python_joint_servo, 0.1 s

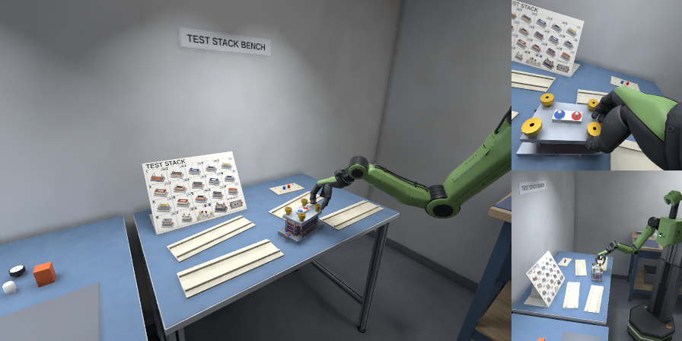R joints 16 17 99 -78 54, 584 -287 118, 23 22 -95, 68 -73 0, 36, tips 15 22 124, 24 72 126, 7 73 125, -10 40 66. Torso joints 790. Base. Camera 539 613 559, 31 -89 -32, -94 -33 1
arm.servo_j([0.277, 0.291, 1.726, -1.353, 0.939])
arm.gripper.move(0.036)
arm.move_thumb(0.015, 0.022, 0.124)
arm.move_index(0.024, 0.072, 0.126)
arm.move_middle(0.007, 0.073, 0.125)
arm.move_ring(-0.010, 0.040, 0.066)
torso.move(0.790)
base.move(0.000, 0.000, 0.000)

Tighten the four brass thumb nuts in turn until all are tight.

arm.servo_j([0.327, 0.288, 1.713, -1.394, 0.810])
arm.move_index(0.025, 0.073, 0.126)
